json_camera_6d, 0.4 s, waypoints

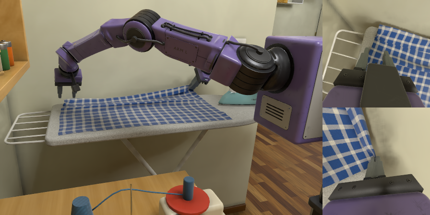R 161 -110 1353, -44 58 68, -15 -80 58, 3. L -381 -56 1058, -32 60 73, 91 -4 42, 42. Camera 1256, 3 -95 -32
{"right": {"position": [0.161, -0.110, 1.353], "rotation": [-0.883, -0.151, -0.444, -0.154, -0.801, 0.579], "gripper": 0.003}, "left": {"position": [-0.381, -0.056, 1.058], "rotation": [-0.283, -0.798, 0.532, 0.906, -0.040, 0.422], "gripper": 0.042}}

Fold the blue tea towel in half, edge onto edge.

{"right": {"position": [0.161, -0.110, 1.353], "rotation": [-0.883, -0.152, -0.444, -0.153, -0.801, 0.578], "gripper": 0.000}, "left": {"position": [-0.402, -0.064, 1.139], "rotation": [-0.400, -0.886, 0.236, 0.772, -0.186, 0.608], "gripper": 0.042}}
